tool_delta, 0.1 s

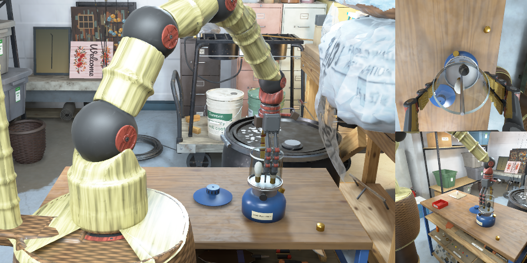R 233 621 1379, -1 100 0, 8 0 -100, 108. Camera 810, 0 35 94, 100 -1 0

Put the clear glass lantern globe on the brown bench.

R499499461500500500495
